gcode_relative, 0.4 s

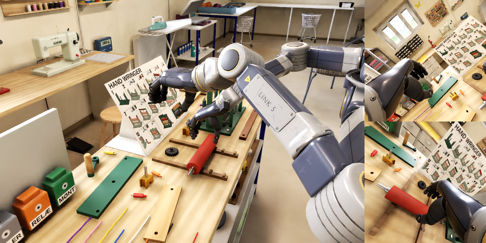R 529 143 98, 0 0 -100, 96 27 0, 62, tips 15 8 124, 21 85 126, 4 85 125, -13 86 122, -27 87 110. L 490 358 312, 43 0 -90, -90 0 -43, 42, tips 15 -18 124, 21 -75 125, 4 -75 125, -13 -76 122, -27 -78 109. Base. Camera 61 836 600, 56 -68 -47, -77 -63 0

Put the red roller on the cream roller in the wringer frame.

T1 G91 G1 X0.9 Y-0.9 Z-41.1 A-0.2 B0.2 C-0.4 S60.5
T2 G91 G1 X0.0 Y0.0 Z0.0 A0.0 B0.0 C0.0 S42.1
